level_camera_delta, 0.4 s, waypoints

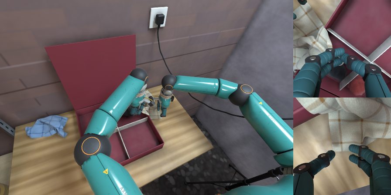R 140 667 476, 0 100 2, -9 -2 100, 27, tips 0 -23 146, 12 21 147, -12 21 147. L 0 602 420, 0 100 0, -49 0 -87, 0, tips 0 5 143, 12 -3 145, -12 -6 146. Base. Camera 1447, 6 75 65, 100 -8 0

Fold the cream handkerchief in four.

R492521503501499501501t500500500i500501500m500501500 L500500500500500500501t500494497i500504499m500506498 B500500500
